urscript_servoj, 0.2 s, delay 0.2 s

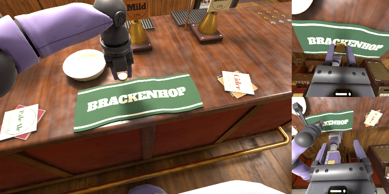R joints 129 14 -107 33 115 -115 19, 427 -157 335, 0 0 -100, 0 -100 0, 68. L joints 93 7 -94 66 90 -85 59, 421 -15 85, 4 -1 -100, 0 -100 1, 31. Torso joints 455. Camera 104 -17 408, 56 -12 -82, -21 -98 0
servoj([2.2451, 0.2477, -1.8632, 0.5697, 2.0120, -2.0107, 0.3311]) # right
rq_move(0) # right
servoj([1.6261, 0.1172, -1.6413, 1.1483, 1.5780, -1.4792, 1.0307]) # left
rq_move(140) # left
set_torso([0.455])

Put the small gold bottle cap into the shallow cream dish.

servoj([2.2454, 0.2496, -1.8632, 0.5730, 2.0122, -2.0101, 0.3323]) # right
servoj([1.6314, 0.2699, -1.6844, 1.1027, 1.4900, -1.3217, 0.8582]) # left
rq_move(155) # left
